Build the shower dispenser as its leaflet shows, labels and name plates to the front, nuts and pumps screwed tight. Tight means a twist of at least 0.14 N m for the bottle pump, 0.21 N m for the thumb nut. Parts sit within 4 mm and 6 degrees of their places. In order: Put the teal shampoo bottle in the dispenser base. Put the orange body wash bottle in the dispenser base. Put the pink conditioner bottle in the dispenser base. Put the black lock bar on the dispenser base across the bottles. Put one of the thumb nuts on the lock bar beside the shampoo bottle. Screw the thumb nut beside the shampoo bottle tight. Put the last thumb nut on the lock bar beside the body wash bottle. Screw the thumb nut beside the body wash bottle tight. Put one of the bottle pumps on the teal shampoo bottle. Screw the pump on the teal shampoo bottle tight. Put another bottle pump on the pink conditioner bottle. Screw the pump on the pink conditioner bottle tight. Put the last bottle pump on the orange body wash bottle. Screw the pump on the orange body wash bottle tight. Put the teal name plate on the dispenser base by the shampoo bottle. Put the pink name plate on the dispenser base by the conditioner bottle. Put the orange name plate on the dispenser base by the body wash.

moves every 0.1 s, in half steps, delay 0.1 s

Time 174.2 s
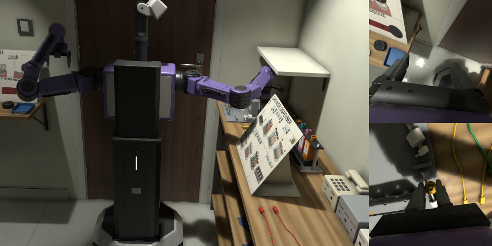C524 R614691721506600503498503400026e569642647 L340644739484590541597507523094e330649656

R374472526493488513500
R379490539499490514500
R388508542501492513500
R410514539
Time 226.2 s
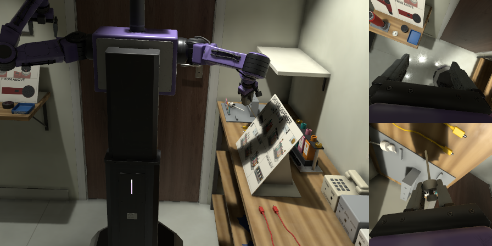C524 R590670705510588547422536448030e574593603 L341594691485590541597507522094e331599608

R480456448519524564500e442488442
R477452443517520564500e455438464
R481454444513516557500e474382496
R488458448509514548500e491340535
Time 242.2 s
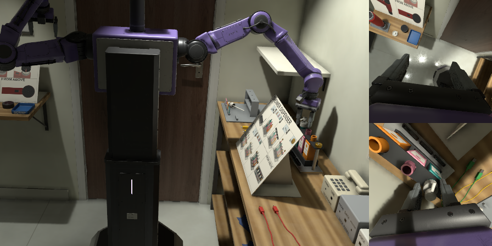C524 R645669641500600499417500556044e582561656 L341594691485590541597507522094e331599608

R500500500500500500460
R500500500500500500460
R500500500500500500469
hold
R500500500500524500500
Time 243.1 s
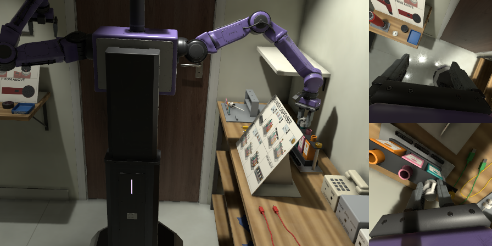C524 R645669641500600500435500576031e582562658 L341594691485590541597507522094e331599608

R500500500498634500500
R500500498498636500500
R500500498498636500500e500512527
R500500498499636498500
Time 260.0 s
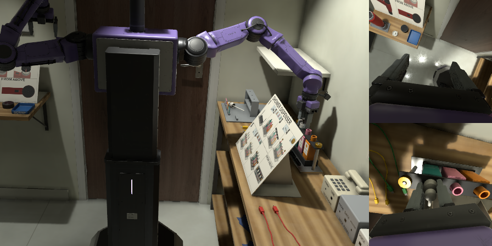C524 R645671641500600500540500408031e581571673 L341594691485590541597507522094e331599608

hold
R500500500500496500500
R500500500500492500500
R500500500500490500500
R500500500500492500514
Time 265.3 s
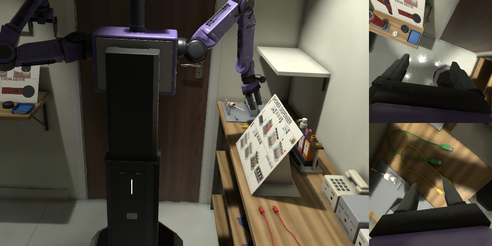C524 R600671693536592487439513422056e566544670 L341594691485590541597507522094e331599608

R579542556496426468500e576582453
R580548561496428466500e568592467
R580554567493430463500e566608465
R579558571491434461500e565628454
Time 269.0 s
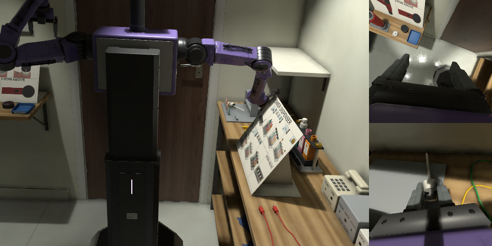C524 R641695724573563526534500406031e589599654 L341594691485590541597507522094e331599608

R500478500
R500488500
hold
hold
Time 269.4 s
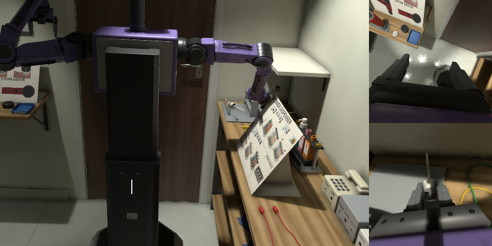C524 R641692724573563526534500406031e589595654 L341594691485590541597507522094e331599608

hold
R488490491501510504500
R471478483503522511500
R448462471508536518500e499452485
R425448461512548526500
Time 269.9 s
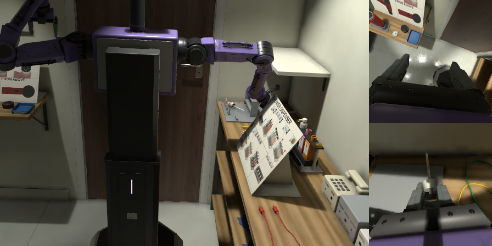C524 R639689723572565522528502404031e589593654 L342594691485590541597507522094e331599608

R404438454517556531500
R391432450518560535500
R385430449520560538500
R383426448521558540500e478406464
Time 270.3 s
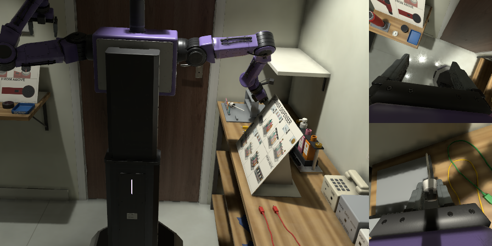C524 R623679716565576509497514401031e589582651 L341594691485590541597507522094e331599608

R390420444519554542500
R398414438516550543500
R414406431511544546500
R430398423507538547500
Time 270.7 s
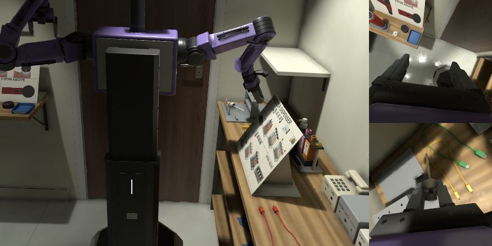C524 R606666707548588501464520409031e584566643 L341594691485590541597507522094e331599608

R450392420503534548500
R466386420500532549500e434448393
R480382421498528551500e447488388
R490378425498526551500e462520394
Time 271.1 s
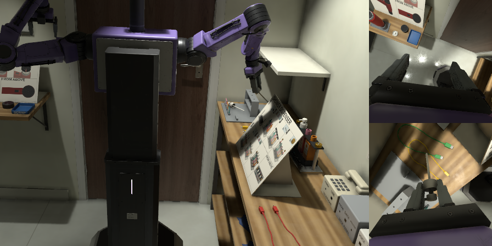C524 R598648694523597495443510418031e574552628 L341594691485590541597507522094e331599608

R499378430498526551500e477538410
R506376434498526551500e486542433
R518376436498528549500e495538455
R528378437501530548500e501532471
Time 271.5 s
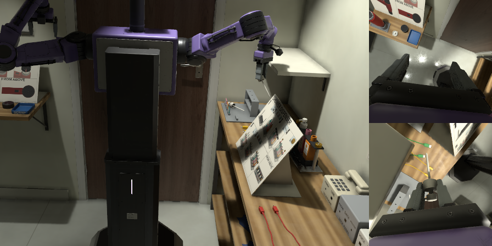C524 R598628682495600493431492428031e568556612 L341594691485590541597507522094e331599608

R543390432505532547500e500520482
R557408426512534542500e496506491
R574442415519536533500
R584474409525536525500
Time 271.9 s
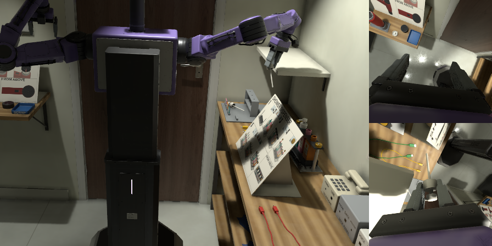C524 R605611671470595500423476441031e568560607 L341594691485590541597507522094e331599608

R589508407529536517500
R588534408531536510500
R586556412532536506500
R581572415530538503500
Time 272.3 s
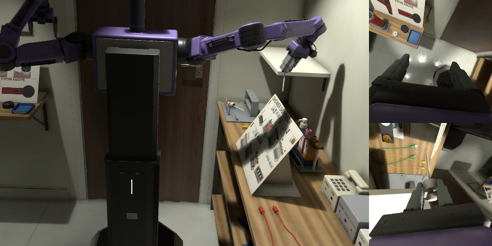C524 R620612657462590523415476453031e567565604 L341594691485590541597507522094e331599608

R575584420529542501500
R572592425527544498500
R570596425527546492500
R569594422524544487500
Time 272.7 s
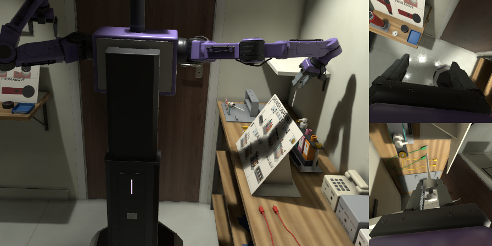C524 R631623645468584543407481468031e568578598 L341594691485590541597507522094e331599608

R565582419521542482500
R560568422518536478500
R551550436514526479500
R539534450509518482500e488518491
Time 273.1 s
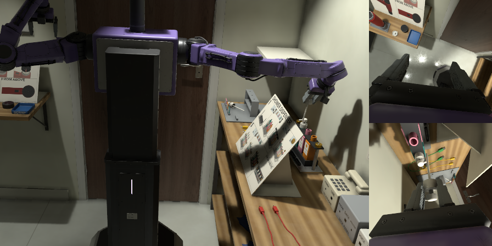C524 R643638631488579561401493491031e566590594 L341594691485590541597507522094e331599608

R524518469503512486500e491494494
hold
hold
hold
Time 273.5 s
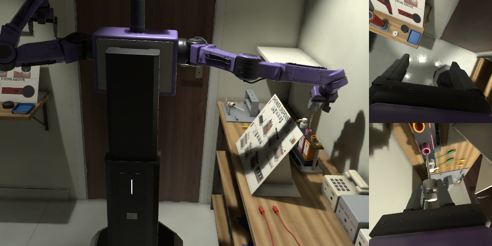C524 R647641626498578563400500497031e564592592 L341594691485590541597507522094e331599608

hold
R502500500
R501502504e503484503
R498504508e502450509
R495510505500500498500e502440509
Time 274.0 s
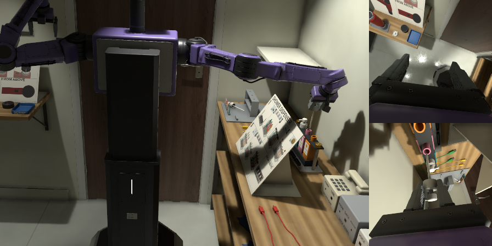C524 R647641626498578563400500497031e564591592 L341594691485590541597507522094e331599608

R496514501
R499518498
R500524498
R502538500
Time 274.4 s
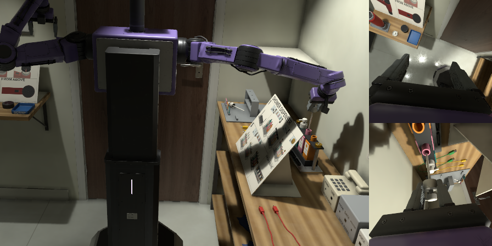C524 R646643627499578563400501497031e565584593 L341594691485590541597507522094e331599608

R500558502
R500574502498502500500
R500590500
R500588500
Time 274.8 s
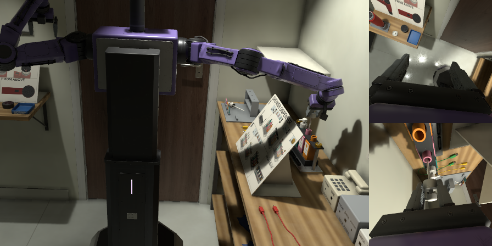C524 R646652627499577563400501497031e566588594 L341594691485590541597507522094e331599608

R500578500
R500558500
R500538500
R500522500
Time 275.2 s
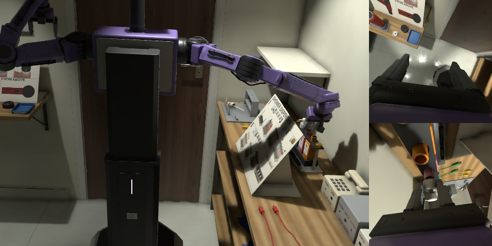C524 R646665627500578563400501498031e567595595 L341593691485590541597507522094e331599608

hold
R500504500
hold
hold
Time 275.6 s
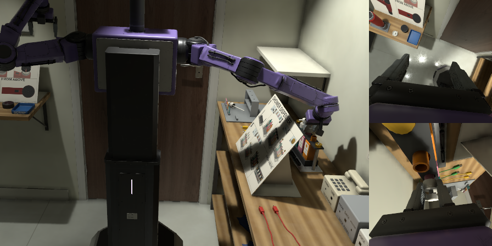C524 R646667627500578563400501498031e568596596 L341594691485590541597507522094e331599608

R500502500500498500519
hold
hold
R500500500500500500500
R501494496
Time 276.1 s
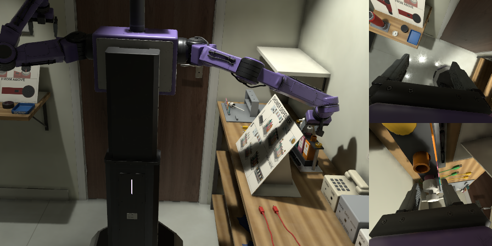C524 R646668627499578563400501497050e568596596 L341594691485590541597507522094e331599608

R500482490
R501466480497502503500
R501448469494502509500
R501444471486508517505
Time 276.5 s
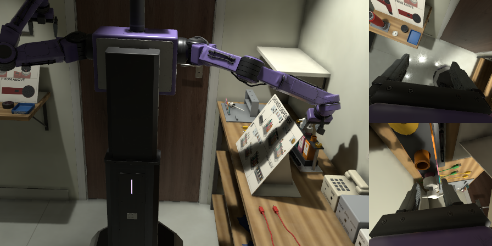C524 R647664625499578562400500498050e568595596 L341594691485590541597507522094e331599608

R504450484475516525500
R502466500466526529497
R500480510459536525500
R499490514454542518500e501416523
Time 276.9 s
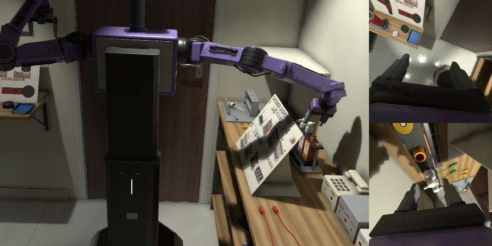C524 R647657622494586551401487509052e570587598 L341594691485590541597507522094e331599608

R494494515453548513500e498414526
R494496515454552509500
R495496513457556508500
R498498510457554506500
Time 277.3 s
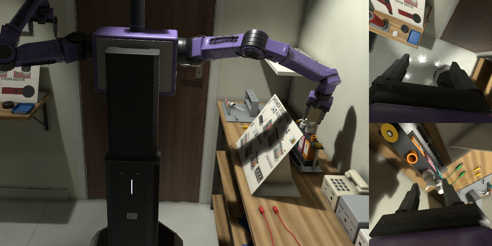C524 R646656625497596528409486539052e570573603 L341594691485590541597507522094e331599608

R501502506460550505500
R501506506464542504500
R501508504473532502500
R500508502482522500500
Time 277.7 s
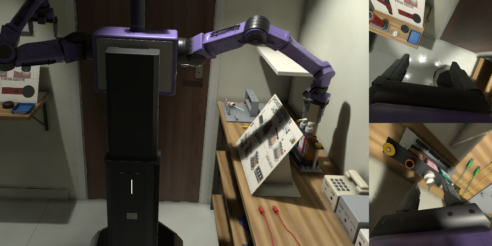C524 R646656626500600506424496565052e573562613 L341594691485590541597507522094e331599608

R500506500
hold
hold
hold
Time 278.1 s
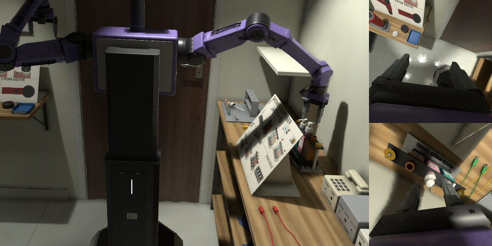C524 R646657626500600501429500570052e574560618 L341594691485590541597507522094e331599608

R500516502
R500534502498500500500
R500546502
R502548500
R502540500
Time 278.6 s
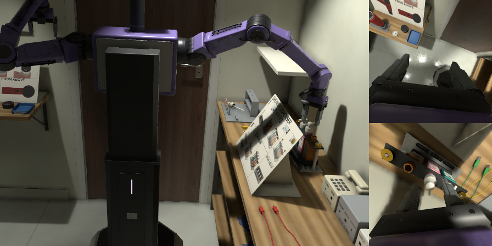C524 R646661626500600500429500570052e575562619 L341594691485590541597507522094e331599608

R500530500
R500522500
R498518500
hold
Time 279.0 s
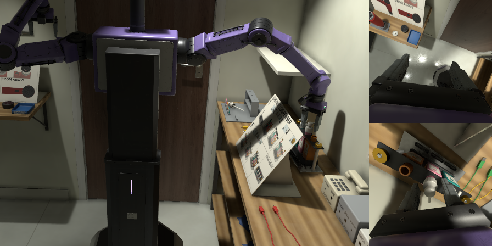C524 R646667626500600500429500570052e577565619 L341594691485590541597507522094e331599608

hold
hold
hold
R500500500500500500460
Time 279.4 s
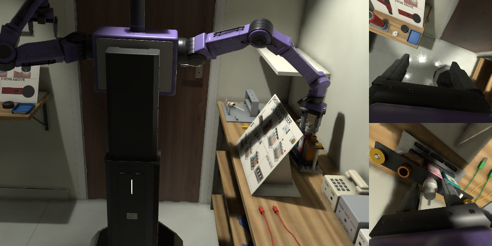C524 R646669626501600500429501570052e578565619 L341594691485590541597507522094e331599608

R500500500500500500460
R500500500500500500460
hold
R500500500500492500500
R500498500500478500500
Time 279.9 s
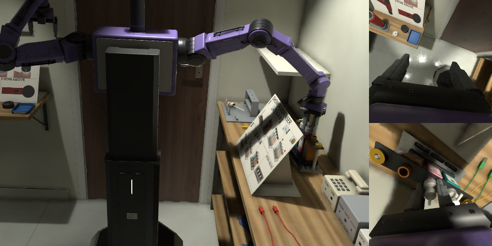C524 R646669626500600500429501570031e578565619 L341594691485590541597507522094e331599608

R500496500500464500500
R500494500500454500500
R500492500500454500500
R500490500500456500500
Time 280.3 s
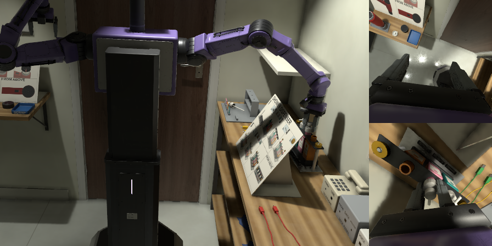C524 R646668626500600500419500559031e577566618 L342594691485590541597507522094e331599608

R500490500500468500500
hold
hold
R500500500500498500500
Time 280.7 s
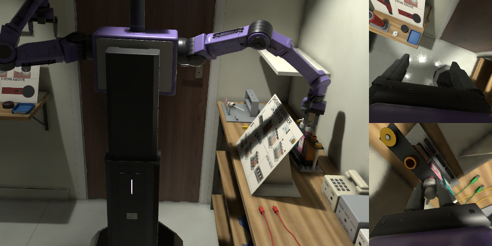C524 R646667626500600500409500541031e577566616 L341594691485590541597507522094e331599608

hold
hold
R500500500500460500500
R498500501500418500500
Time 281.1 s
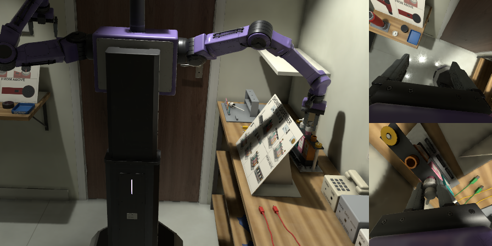C524 R647667626500600500409500540031e577566616 L342594691485590541597507522094e331599608

R500500500500386500500
R500500500500374500500
R500500498498372500500
R500500500498370500500
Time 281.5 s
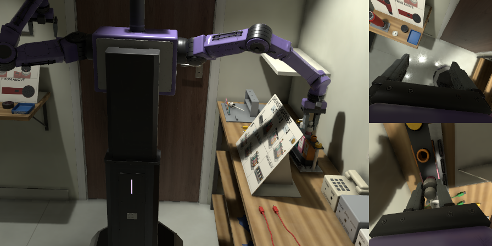C524 R646667626500600500401500488031e575570611 L341594691485590541597507522094e331599608

R500500500500370500500
R500500500500370500500e490540467
R500500500500370500500
R500500500500370500500
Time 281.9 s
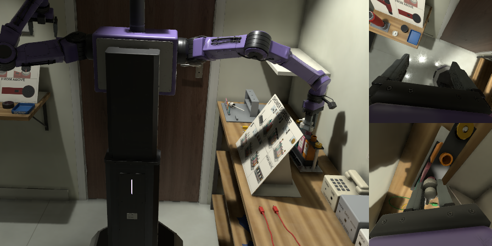C524 R646667626500600500434500424031e574575606 L341594691485590541597507522094e331599608

R500500500500370500500
R502500500498370500500
R502500500498370500500e491542479
R502500500500378500500
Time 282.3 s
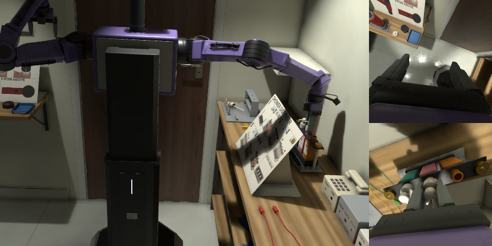C524 R646667626500600500503500400031e572581602 L341594691485590541597507522094e331599608

R502500500500412500500
R502502500
R500504502
R501506502500494498500
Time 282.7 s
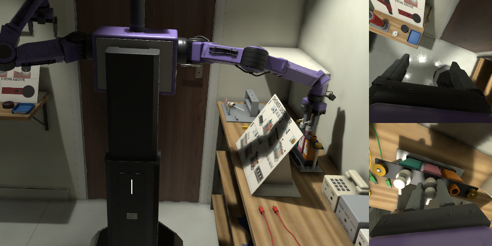C524 R646667626500600499554499416031e571586600 L341594691485590541597507522094e331599608

R501508502
R502510500
hold
R502506500500508500500
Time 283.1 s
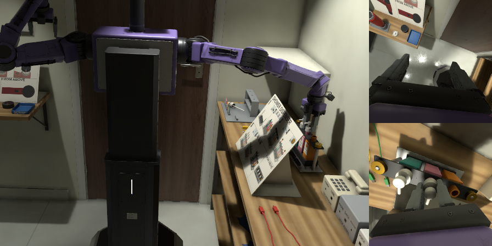C524 R646668626501600499557499418031e571587599 L341594691485590541597507522094e331599608

R502504500500544500500
R502504500502588500500
R502504500500620500500e507472514
R502504500500636500500
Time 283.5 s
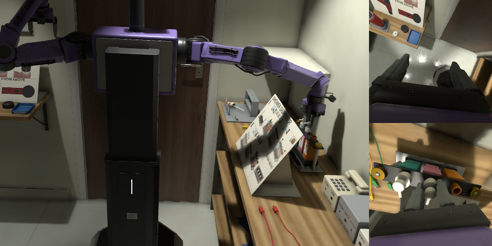C524 R646668626500600500540500408031e572585600 L341594691485590541597506522094e331599608

R502504500500640500500
R502504500500642500500
R502504500500642500500
R502504500500642500500
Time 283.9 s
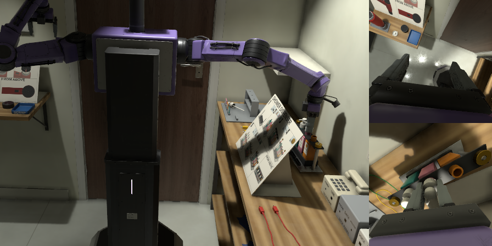C524 R646669626500600500464500407031e573580603 L341594691485590541597506522094e331599608

R502504500500642500500
R502504500500642500500
R502504500500642498500
R502504500502642499500
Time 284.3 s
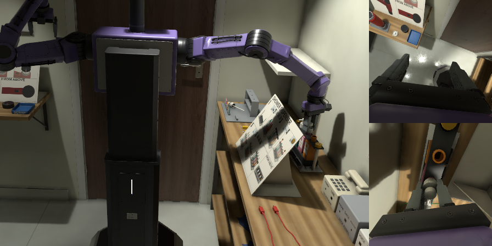C524 R646669626500600499408500461031e575573609 L341594691485590541597507522094e331599608

R502504500502642499500e510472535
R502504500502642500500
R500504500500642500500
R500504500500642500500
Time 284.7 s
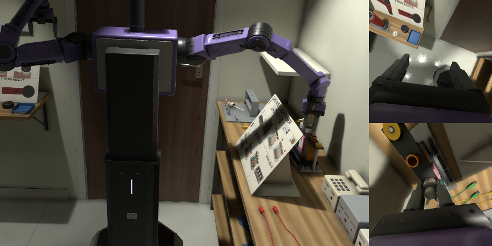C524 R646669626501600500405501530031e577568615 L341594691485590541597507522094e331599608

R500504500500642500500
R500504500500640500500
R500504500500640500500
R500504502502642500500
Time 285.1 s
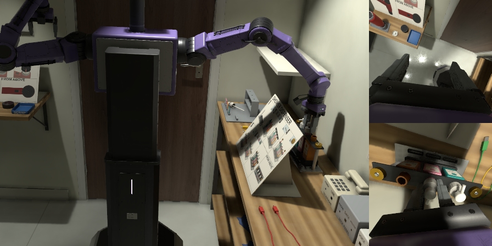C524 R646669626501600500464501593031e579564623 L341594691485590541597507522094e331599608

R500504502502642500500
R500504502502642500500
R500504502500640500500
R499504504500640500500
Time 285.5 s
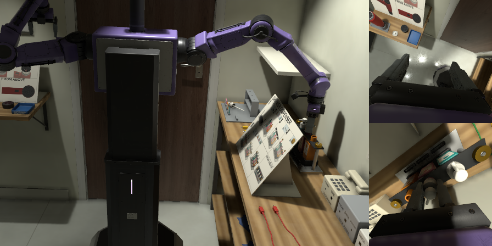C524 R647669626500600500542500591031e580562630 L341594691485590541597507522094e331599608

R499504504500642498500
R499504504502642499500
R500504502502642499500
R500504502502640499500
